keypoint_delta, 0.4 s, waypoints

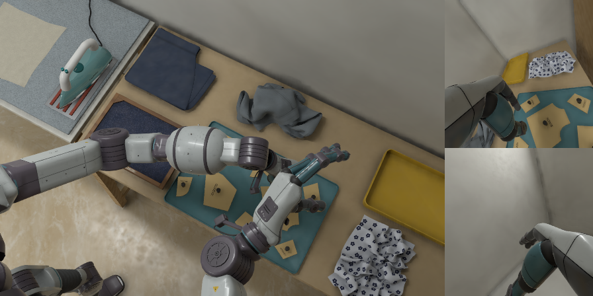R 213 919 282, 88 31 36, 9 -85 52, 119, tips 21 -14 152, 30 130 154, 6 130 154. L 211 1501 454, -1 100 0, -100 -1 -3, 16, tips 21 -32 153, 23 -83 155, 8 -54 93. Camera 2489, 1 93 36, 100 -1 0

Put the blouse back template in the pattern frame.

R500500499500499501500499501t500500500i500500500m500500500 L512626470498501507506500493t500500500i500500500m500500501
